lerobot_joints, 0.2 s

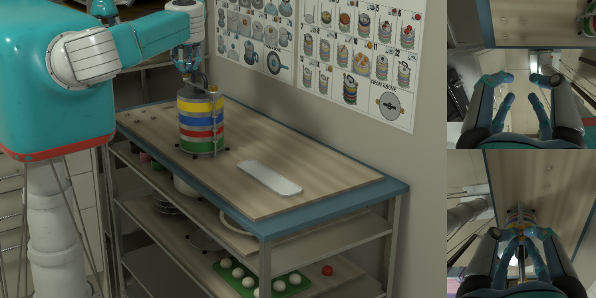R joints 97 3 -70 48 -91 93 -65, 490 80 237, 1 0 -100, 62 -78 1, 15, tips 0 -14 123, 14 0 123, 0 14 123, -15 0 123. L joints 98 88 -85 124 -71 85 4, 364 327 300, 1 0 -100, 65 -76 0, 38, tips 0 26 123, 26 0 123, 0 -26 123, -25 0 123. Torso joints 507. Base. Camera -493 -1446 750, 54 74 -39, 80 -60 -2
{"right_j1.pos": 96.9, "right_j2.pos": 3.1, "right_j3.pos": -69.7, "right_j4.pos": 48.1, "right_j5.pos": -90.6, "right_j6.pos": 92.6, "right_j7.pos": -64.9, "right_grip.pos": 12, "right_thumb_x.pos": 0.0, "right_thumb_y.pos": -14.2, "right_thumb_z.pos": 123.0, "right_index_x.pos": 14.1, "right_index_y.pos": 0.0, "right_index_z.pos": 123.1, "right_middle_x.pos": 0.0, "right_middle_y.pos": 14.0, "right_middle_z.pos": 123.0, "right_ring_x.pos": -14.6, "right_ring_y.pos": 0.0, "right_ring_z.pos": 122.9, "left_j1.pos": 98.3, "left_j2.pos": 88.2, "left_j3.pos": -85.1, "left_j4.pos": 123.6, "left_j5.pos": -71.2, "left_j6.pos": 84.8, "left_j7.pos": 4.0, "left_grip.pos": 30, "left_thumb_x.pos": 0.0, "left_thumb_y.pos": 25.8, "left_thumb_z.pos": 122.8, "left_index_x.pos": 25.6, "left_index_y.pos": 0.0, "left_index_z.pos": 123.1, "left_middle_x.pos": 0.0, "left_middle_y.pos": -25.7, "left_middle_z.pos": 123.4, "left_ring_x.pos": -25.4, "left_ring_y.pos": 0.0, "left_ring_z.pos": 122.9, "t1.pos": 507.0, "forward.pos": 0.0, "left.pos": 0.0, "turn_left.pos": 0.0}

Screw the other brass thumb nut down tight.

{"right_j1.pos": 95.3, "right_j2.pos": 2.2, "right_j3.pos": -67.9, "right_j4.pos": 47.4, "right_j5.pos": -92.9, "right_j6.pos": 93.2, "right_j7.pos": -35.0, "right_grip.pos": 12, "right_thumb_x.pos": 0.0, "right_thumb_y.pos": -14.8, "right_thumb_z.pos": 123.8, "right_index_x.pos": 14.4, "right_index_y.pos": 0.0, "right_index_z.pos": 123.5, "right_middle_x.pos": 0.0, "right_middle_y.pos": 14.3, "right_middle_z.pos": 123.5, "right_ring_x.pos": -13.7, "right_ring_y.pos": 0.0, "right_ring_z.pos": 123.0, "left_j1.pos": 98.0, "left_j2.pos": 88.1, "left_j3.pos": -85.2, "left_j4.pos": 123.5, "left_j5.pos": -71.5, "left_j6.pos": 84.5, "left_j7.pos": 4.0, "left_grip.pos": 30, "left_thumb_x.pos": 0.0, "left_thumb_y.pos": 25.0, "left_thumb_z.pos": 122.8, "left_index_x.pos": 24.8, "left_index_y.pos": 0.0, "left_index_z.pos": 123.0, "left_middle_x.pos": 0.0, "left_middle_y.pos": -25.6, "left_middle_z.pos": 123.5, "left_ring_x.pos": -24.9, "left_ring_y.pos": 0.0, "left_ring_z.pos": 122.9, "t1.pos": 509.2, "forward.pos": 0.0, "left.pos": 0.0, "turn_left.pos": 0.0}
